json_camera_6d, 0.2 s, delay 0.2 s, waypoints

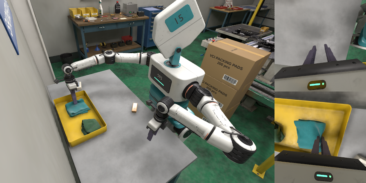R -462 79 1122, 1 88 47, -56 -39 73, 9. L 82 243 835, -16 72 68, 64 -45 62, 38. Base. Camera 1636, 6 -78 -62
{"right": {"position": [-0.462, 0.079, 1.122], "rotation": [-0.830, 0.267, -0.490, -0.558, -0.385, 0.735], "gripper": 0.009}, "left": {"position": [0.082, 0.243, 0.835], "rotation": [-0.750, -0.537, 0.387, 0.642, -0.447, 0.623], "gripper": 0.038}, "base": [0.000, 0.000, 0.000]}

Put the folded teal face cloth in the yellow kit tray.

{"right": {"position": [-0.468, 0.075, 1.130], "rotation": [-0.831, 0.271, -0.486, -0.556, -0.384, 0.737], "gripper": 0.037}, "left": {"position": [0.081, 0.243, 0.835], "rotation": [-0.750, -0.536, 0.388, 0.642, -0.447, 0.623], "gripper": 0.038}, "base": [0.000, 0.000, 0.001]}
